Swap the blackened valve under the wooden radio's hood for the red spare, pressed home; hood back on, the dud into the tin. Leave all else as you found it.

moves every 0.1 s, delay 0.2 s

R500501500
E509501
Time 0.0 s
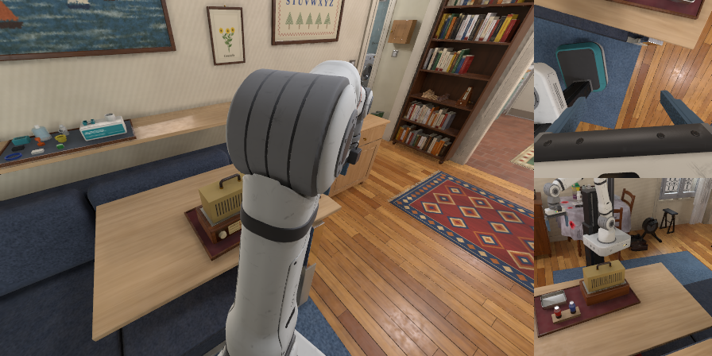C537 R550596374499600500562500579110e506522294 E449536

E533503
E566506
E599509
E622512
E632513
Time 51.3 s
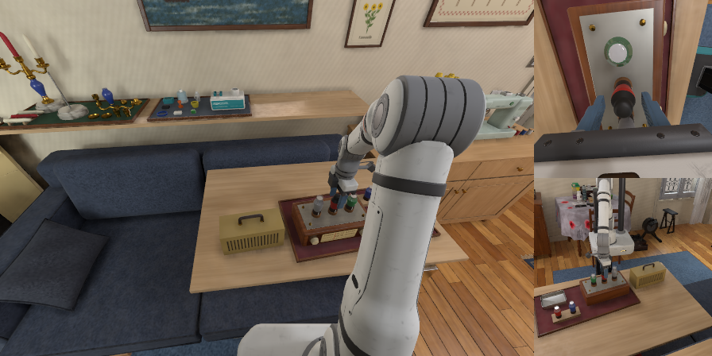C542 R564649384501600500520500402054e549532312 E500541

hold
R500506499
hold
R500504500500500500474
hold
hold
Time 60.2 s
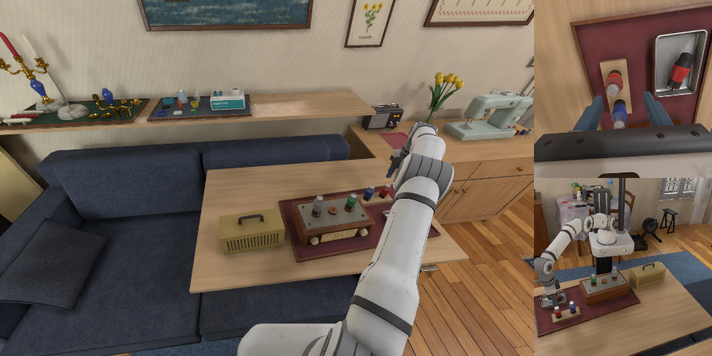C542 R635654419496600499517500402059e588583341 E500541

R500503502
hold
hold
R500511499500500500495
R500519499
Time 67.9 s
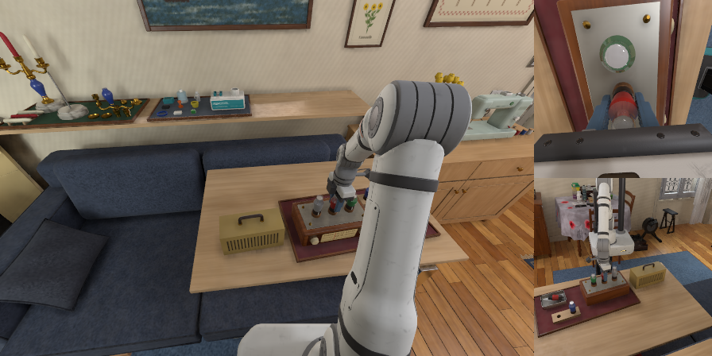C542 R565655384501600500520500402036e550535316 E500541

hold
hold
hold
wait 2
R500495500
R500485500
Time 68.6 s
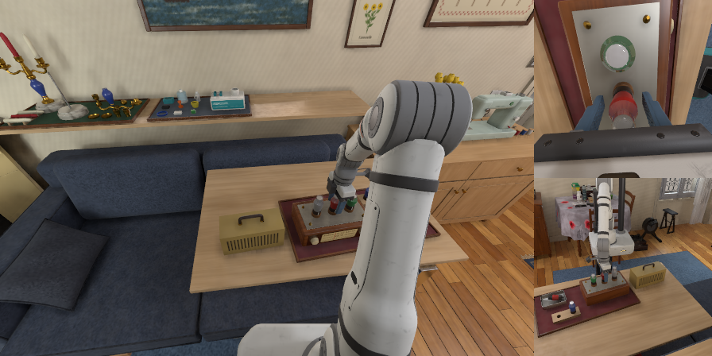C542 R565654384501600500520500402056e550535316 E500541

R499470500
R496460499500500500494
R481462496
R465472492
R453486491
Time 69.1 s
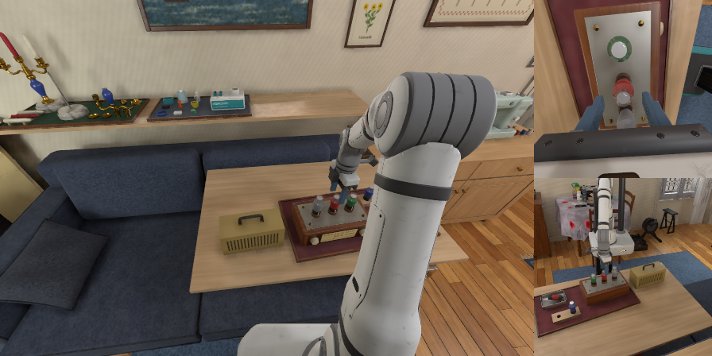C542 R561637384500600500520500402052e546529307 E500541

R448497489
R446503489
R446504489
R445504489
R445504489
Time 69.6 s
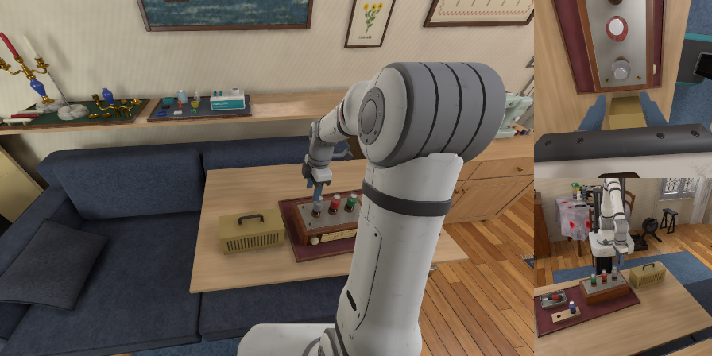C542 R537632379501600500520500402050e539526300 E500541

R445507490
R445509491
R446512491
R448514490
R454515491
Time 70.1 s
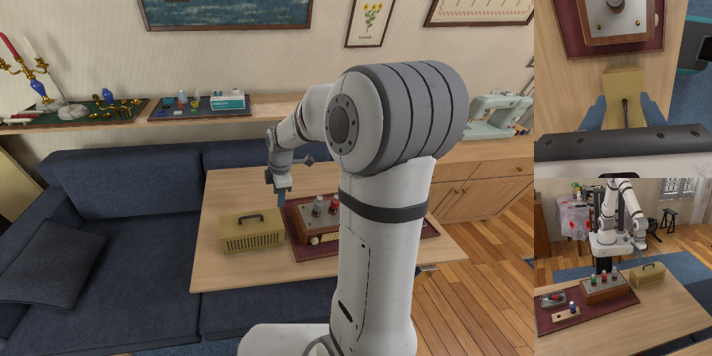C542 R507634373501600500520500402050e529525297 E500541

R461514493
R473511495
R484508497
R493506499
R498505500
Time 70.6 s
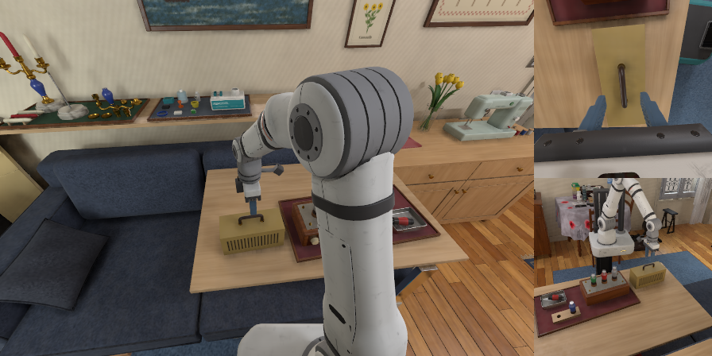C542 R487638369501600500520500402050e521527300 E500541

hold
hold
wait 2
R500509500500500500486
R499516500
R499526500
